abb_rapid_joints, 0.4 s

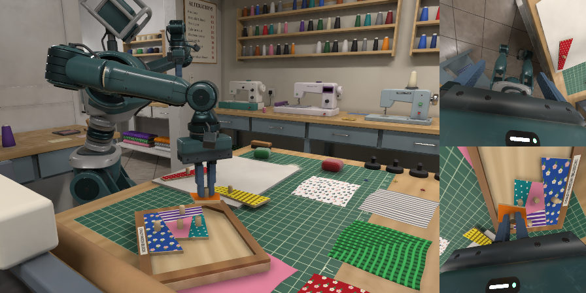R joints 58 103 -71 87 -82 78 -118, 289 -632 946, 1 1 -100, -98 -21 -1, 13. L joints 108 27 -66 120 -58 108 -79, 279 74 1171, 0 0 -100, 0 -100 0, 110. Torso joints 404. Base. Camera 202 -1263 1201, 18 95 -24, 98 -19 -1
T_ROB_R: MoveAbsJ [58.2,103.1,-70.9,87.0,-81.8,78.1,-117.9], vmax, fine, tool0;
T_ROB_R: g_MoveTo 12.8;
T_ROB_L: MoveAbsJ [108.4,27.1,-66.1,119.7,-58.4,107.9,-78.7], vmax, fine, tool0;
T_ROB_L: g_MoveTo 110.0;
Set_torso [403.6];
Set_base [0.0,0.0,0.0];

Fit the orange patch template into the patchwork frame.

T_ROB_R: MoveAbsJ [56.2,100.2,-74.5,67.7,-77.3,75.0,-141.2], vmax, fine, tool0;
T_ROB_R: g_MoveTo 0.0;
Set_base [0.1,0.1,0.0];
